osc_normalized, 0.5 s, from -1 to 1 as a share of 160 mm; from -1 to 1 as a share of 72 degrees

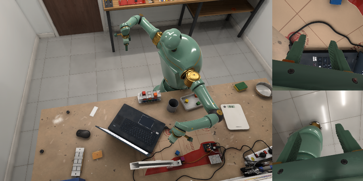R 399 -389 911, 0 0 -100, -29 -96 0, 68. L 460 535 878, 0 0 -100, 94 35 0, 46. Base. Camera 838 717 2036, -23 -47 -85, -90 44 0

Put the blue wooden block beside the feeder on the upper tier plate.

[0.000, 0.000, 0.000, 0.000, 0.000, 0.000, -0.24, -0.007, 0.453, -0.221, -0.002, -0.001, 0.102, 0.17, 0.000, 0.000, 0.000]
